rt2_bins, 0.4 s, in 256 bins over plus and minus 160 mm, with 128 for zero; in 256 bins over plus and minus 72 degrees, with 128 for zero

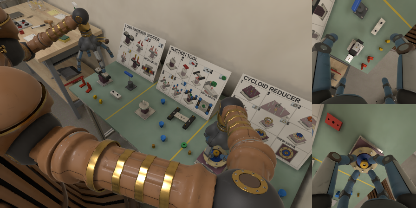R 625 -405 112, 0 -1 -100, -100 2 0, 55, tips 0 -42 179, 32 0 179, 0 32 179, -34 0 180. L 449 446 214, 0 0 -100, 0 -100 0, 195, tips 0 110 179, 110 0 179, 0 -110 179, -110 0 179. Base. Camera 184 -621 900, 37 57 -73, 81 -59 -6

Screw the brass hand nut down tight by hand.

0 128 127 117 128 127 149 204 128 132 128 125 128 127 128 126 127 130 128 127 128 128 128 128 128 128 0 128 128 128 128 128 128 128 128 128 128 128 128 128 128 128
